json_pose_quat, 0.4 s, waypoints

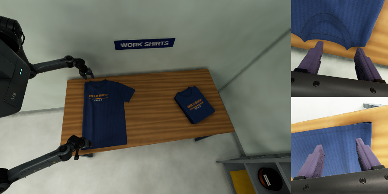R 238 -233 132, 8 0 -100, -100 1 -8, 62. L 238 392 131, 8 0 -100, -100 0 -8, 62. Base. Camera 571 -414 1271, 14 43 -89, 99 -15 8
{"right": {"position": [0.238, -0.233, 0.132], "rotation": [0.030, -0.704, 0.709, -0.030], "gripper": 0.062}, "left": {"position": [0.238, 0.392, 0.131], "rotation": [0.030, -0.706, 0.707, -0.030], "gripper": 0.062}, "base": [0.000, 0.000, 0.000]}

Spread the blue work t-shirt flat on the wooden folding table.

{"right": {"position": [0.242, -0.233, 0.133], "rotation": [0.031, -0.704, 0.709, -0.031]}, "left": {"position": [0.242, 0.392, 0.132], "rotation": [0.031, -0.706, 0.707, -0.030]}, "base": [0.092, 0.000, 0.000]}
